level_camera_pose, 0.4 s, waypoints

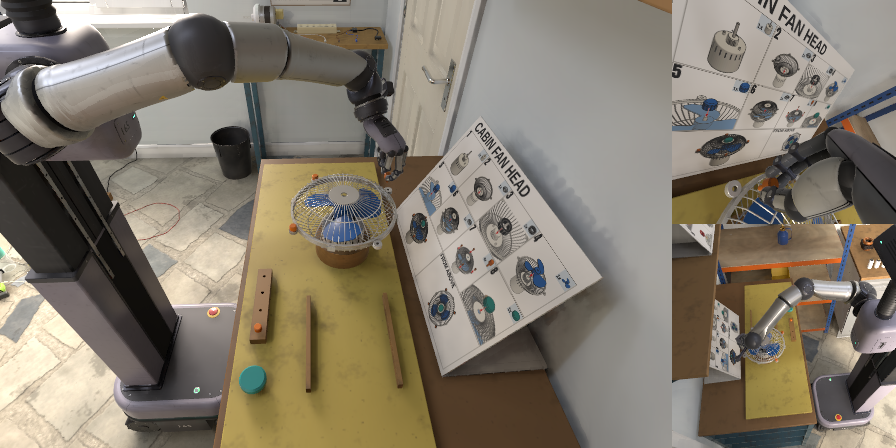R 112 443 611, 0 100 -1, 61 0 -79, 7, tips 12 28 105, 20 47 106, 5 47 106, -8 35 48. Base. Camera 630, 1 69 72, 100 -1 0
R528611403500600499561500421007t500500500i500500500m500500500r500500500 B500500500

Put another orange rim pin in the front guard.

R529617406500600500567500426000t500508498i499497499m500496498
